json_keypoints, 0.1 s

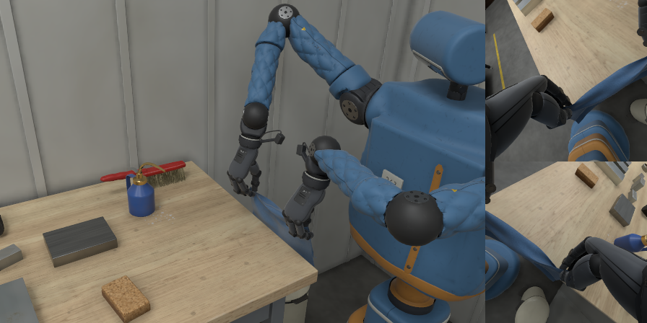R 313 -373 93, -43 -2 -90, 90 6 -43, 0, tips 17 43 121, 24 56 124, 6 56 123, -13 52 121. L 304 -156 94, -42 -5 -91, -91 -3 42, 0, tips 17 -44 121, 24 -58 124, 6 -56 124, -13 -53 121. Camera 951 518 742, -50 -74 -45, -84 54 3
{"right": {"points": [365.1, -370.7, 201.6, 304.1, -373.6, 97.8, 322.1, -372.5, 89.1], "thumb": [16.8, 42.6, 121.3], "index": [24.3, 56.0, 124.0], "middle": [5.6, 56.2, 123.4], "ring": [-13.0, 52.2, 120.7]}, "left": {"points": [354.6, -150.0, 202.8, 294.9, -156.6, 98.5, 313.0, -156.0, 90.0], "thumb": [17.4, -44.1, 120.9], "index": [24.4, -57.5, 124.4], "middle": [5.6, -56.0, 123.8], "ring": [-13.1, -52.5, 120.9]}}

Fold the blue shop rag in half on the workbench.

{"right": {"points": [395.1, -368.6, 188.1, 334.4, -371.5, 84.2, 352.5, -370.3, 75.6], "thumb": [18.9, 54.6, 116.2], "index": [23.3, 46.2, 120.0], "middle": [5.6, 53.2, 122.3], "ring": [-13.1, 52.1, 120.7]}, "left": {"points": [385.1, -148.2, 189.7, 325.4, -154.9, 85.3, 343.6, -154.3, 76.9], "thumb": [19.3, -55.4, 115.9], "index": [23.5, -47.4, 120.3], "middle": [5.6, -52.8, 122.6], "ring": [-13.2, -52.8, 120.9]}}
